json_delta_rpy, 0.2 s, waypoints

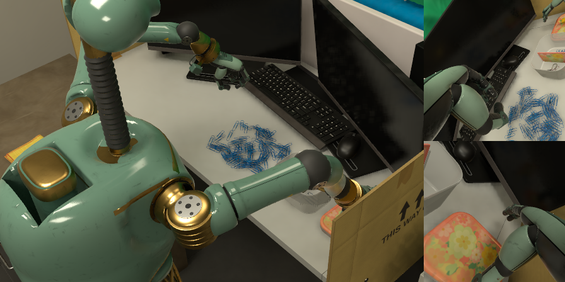R 523 -197 810, 0 0 -100, 100 0 0, 81, tips 12 -31 90, 18 110 90, 3 110 91. L 476 185 1007, 0 0 -100, -88 47 0, 4, tips 15 -28 91, 15 -51 92, 6 -36 62. Camera -259 -736 1888, 43 61 -67, 77 -63 -8

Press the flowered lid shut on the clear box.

{"right": {"position": {"x": 0.1, "y": -0.7, "z": -15.1}, "rotation": {"roll": 0.1, "pitch": 0.0, "yaw": 0.0}, "thumb": {"thumb_x": 0.5, "thumb_y": -0.1, "thumb_z": -0.6}, "index": {"index_x": -0.1, "index_y": -0.6, "index_z": 0.0}, "middle": {"middle_x": 0.0, "middle_y": 0.7, "middle_z": -0.6}}, "left": {"position": {"x": 0.1, "y": -0.2, "z": 0.1}, "rotation": {"roll": 0.1, "pitch": 0.0, "yaw": 0.0}, "grip": 0.04, "thumb": {"thumb_x": -0.1, "thumb_y": 0.2, "thumb_z": 0.0}, "index": {"index_x": 0.0, "index_y": 0.0, "index_z": -0.1}, "middle": {"middle_x": 0.0, "middle_y": 0.0, "middle_z": -0.2}}}
